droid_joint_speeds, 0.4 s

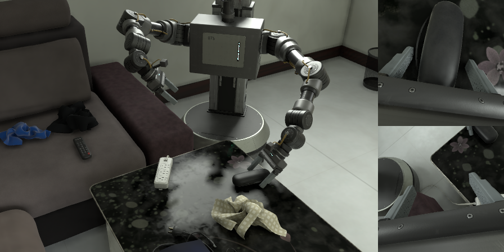R joints 117 22 -120 66 -39 66 -120, 626 -109 266, -19 68 -71, 97 26 -1, 97. L joints 92 32 -124 58 -17 31 -96, 749 265 17, 38 -56 -74, -83 -56 0, 95. Torso joints 287. Camera 2007 321 1026, -82 -22 -53, -26 97 0

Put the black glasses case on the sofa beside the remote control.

[0.00, 0.00, 0.00, 0.00, 0.00, 0.00, 0.00, 0.12, 0.00, 0.00, 0.00, -0.01, 0.00, 0.00, 0.00, 0.50, 0.000]
